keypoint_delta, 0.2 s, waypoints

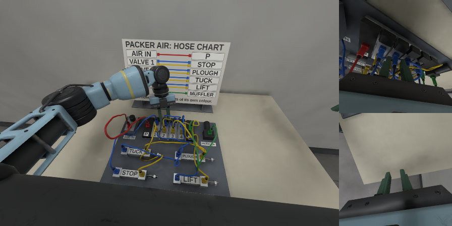R 554 275 236, -17 98 1, 9 1 100, 26. L -23 443 333, 10 90 -43, 97 0 22, 25. Base. Head 5 50. Camera 522, 0 76 64, 100 0 0

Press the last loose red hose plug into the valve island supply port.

R499500499501500503501499503 L500502499475500495524500506 B500500500
